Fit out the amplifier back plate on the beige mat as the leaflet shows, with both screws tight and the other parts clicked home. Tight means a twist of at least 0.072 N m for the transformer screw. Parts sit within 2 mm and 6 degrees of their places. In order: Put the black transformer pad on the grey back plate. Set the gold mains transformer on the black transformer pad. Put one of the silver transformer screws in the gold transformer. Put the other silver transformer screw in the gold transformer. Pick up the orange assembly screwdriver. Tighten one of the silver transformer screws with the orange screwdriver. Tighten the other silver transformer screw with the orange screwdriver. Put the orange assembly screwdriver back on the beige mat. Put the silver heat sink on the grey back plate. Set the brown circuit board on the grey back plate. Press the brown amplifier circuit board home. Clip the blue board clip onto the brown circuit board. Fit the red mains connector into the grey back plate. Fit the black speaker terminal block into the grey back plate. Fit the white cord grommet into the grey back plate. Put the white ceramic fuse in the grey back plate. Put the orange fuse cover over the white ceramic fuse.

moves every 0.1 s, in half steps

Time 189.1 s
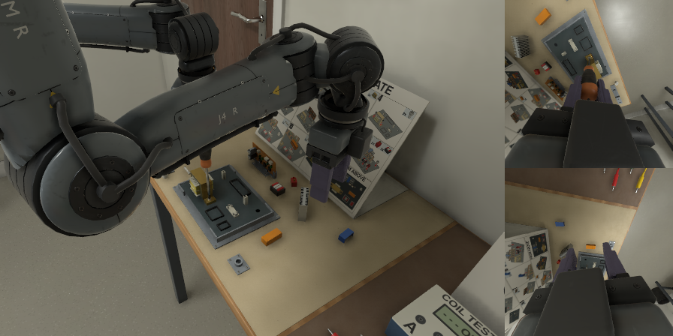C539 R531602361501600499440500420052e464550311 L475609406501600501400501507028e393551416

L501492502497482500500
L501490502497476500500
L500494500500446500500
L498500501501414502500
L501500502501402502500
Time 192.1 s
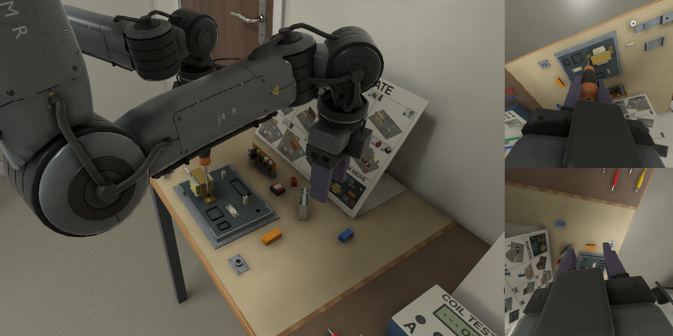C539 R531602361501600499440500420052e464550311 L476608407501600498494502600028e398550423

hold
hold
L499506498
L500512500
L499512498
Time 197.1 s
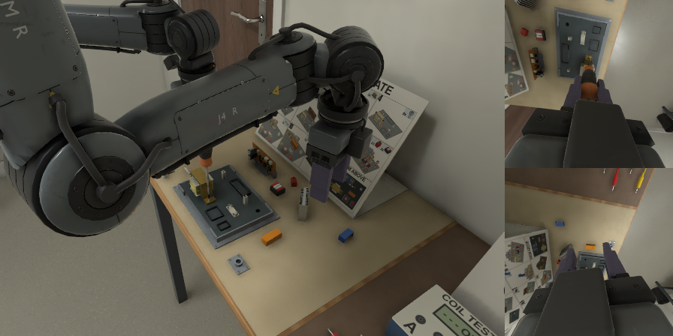C539 R531602361501600499440500420052e464550311 L476608406500600501421501439028e390551416

L501498502500400500500
L500500500500400500500
L500500500500398500500
L500500503500398500500
L498500501500400500500
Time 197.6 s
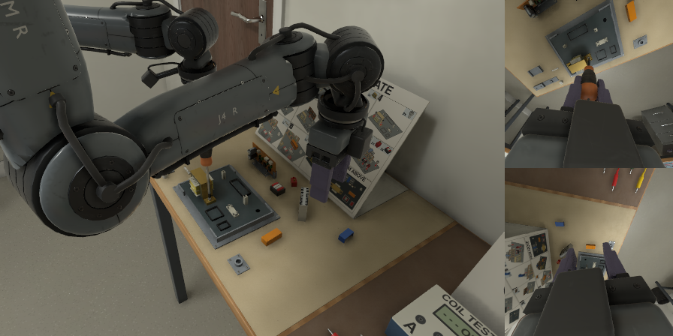C539 R531602361501600499440500420052e464550311 L476608406499600501508501400028e387551418

L498500501500398500500
L498498501500398500500
L500498503500400500500
L501500502501400502500
L502500499501398502500
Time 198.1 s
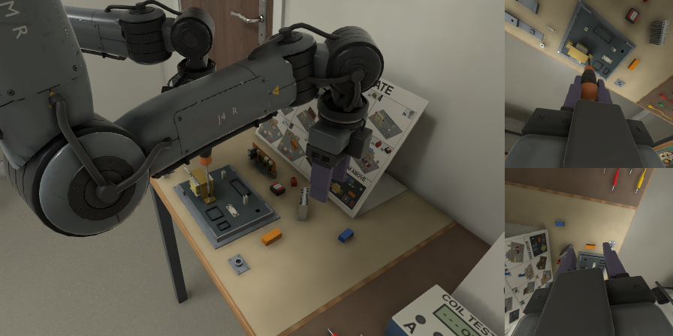C539 R531602361501600499440500420052e464550311 L477608406498600500582501443028e387551420

L500500500500398500500
L497500500500400500500
L498500501500398500500
L500500500500398500500
L499500498500398500500
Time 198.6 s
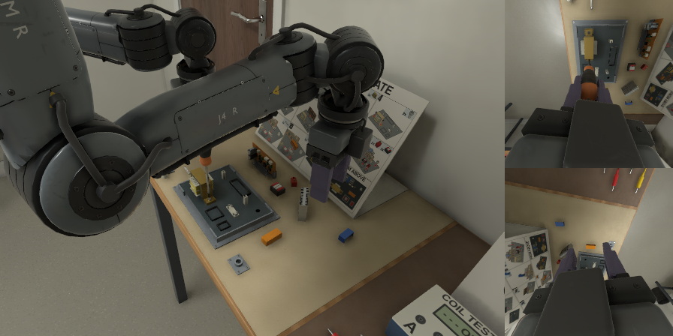C539 R531602361501600499440500420052e464550311 L476608407499600498588501547028e390551422

L502500499501400502500
L502500499501400502500
L500500497500398500500
L499500498500398500500
L499500498500406500500
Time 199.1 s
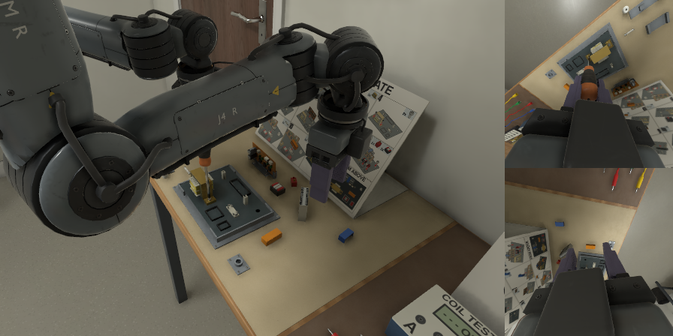C539 R531602361501600499440500420052e464550311 L476608407501600498511502599028e396551423

L500500500500444500500
L501500502498482501500
hold
L501498502500500500500
hold
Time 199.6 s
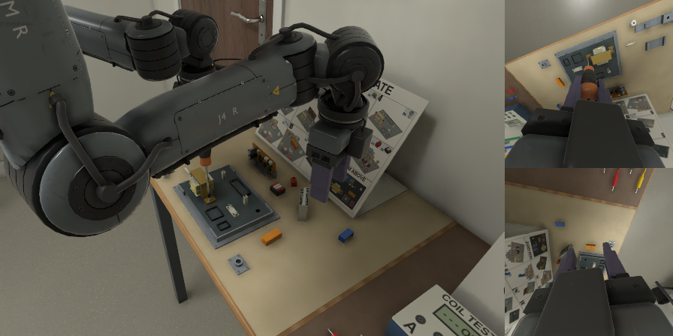C539 R531602361501600499440500420052e464550311 L476608407501600498494502600028e398550423

L500500500
L500506500
L500512500
L499514498
L499514498
